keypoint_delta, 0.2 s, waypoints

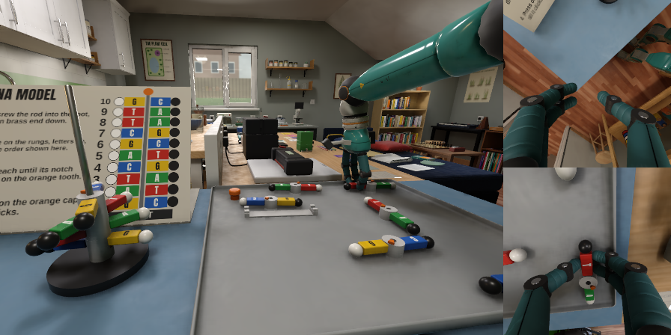R 282 193 561, 15 99 1, -1 -1 100, 16, tips 0 -17 145, 12 15 147, -12 16 146. L -449 -73 100, 0 100 -1, 75 0 -66, 30, tips 0 24 145, 12 -23 147, -12 -23 147. Base. Head -24 15. Camera 218, 0 26 97, 100 0 0

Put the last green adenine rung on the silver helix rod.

R500500500500500516500500484t500502500i500497500m500497500 L500500500503500497497500503t500500500i500499500m500500500 B500500500
